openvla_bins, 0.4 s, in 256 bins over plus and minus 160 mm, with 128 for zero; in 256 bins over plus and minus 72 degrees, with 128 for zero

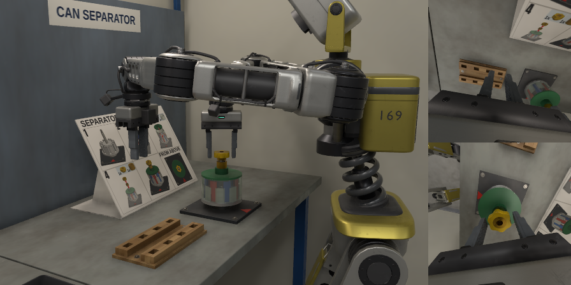R 21 31 1228, 1 98 19, -100 0 3, 56. L -188 27 1091, 0 98 19, 48 -17 86, 24. Base. Camera 1248, 0 -98 -19

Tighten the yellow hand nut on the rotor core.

129 131 126 127 67 116 131 128 128 128 128 128 128 56 128 128 128
